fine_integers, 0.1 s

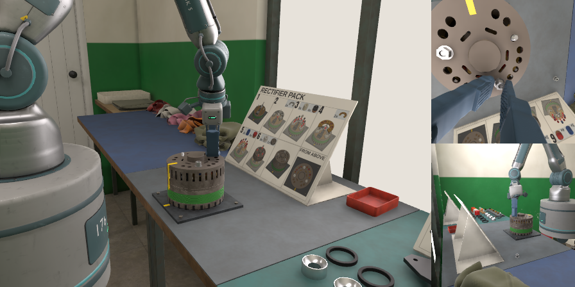R 415 242 135, 3 26 -96, 10 96 27, 16. Camera 328 -631 399, 10 96 -27, 99 -11 0
41451,24199,13547,1642,30894,4168,1640

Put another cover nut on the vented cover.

41465,24317,13569,1369,30938,4163,1640
